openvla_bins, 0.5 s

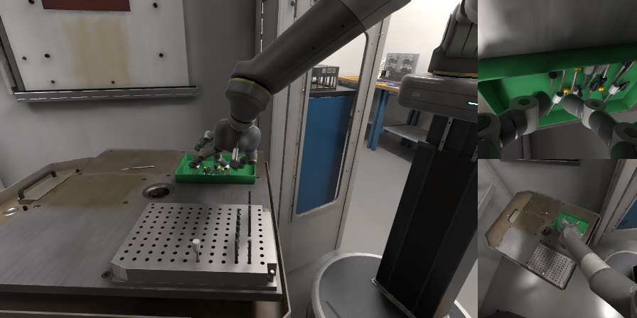R -27 10 714, -18 54 82, -97 -23 -6, 12, tips 0 -19 176, 30 98 175, 0 16 178, -30 97 175. Base. Camera 359, 0 -91 -41

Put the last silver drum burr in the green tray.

119 129 38 58 120 118 39 128 128 128 128 140 120 128 128 128 128 139 120 128 128 128
